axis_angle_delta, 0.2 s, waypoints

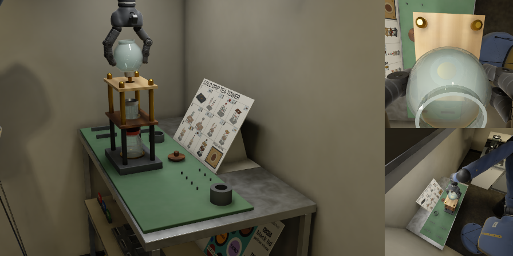R 647 -58 403, -1 0 -100, -99 -16 1, 94, tips 0 -60 177, 15 56 178, -15 57 178. Base. Camera 482 -1605 643, 24 92 -31, 97 -25 1

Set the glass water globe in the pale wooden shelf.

position: 0.0 0.1 -0.7; rotation: 0.85 0.53 0.02 0.1; gripper: 7.9; thumb: 0.0 1.1 0.0; index: 0.0 -0.9 0.0; middle: 0.0 -0.9 0.0
base: 0.0 0.0 0.0
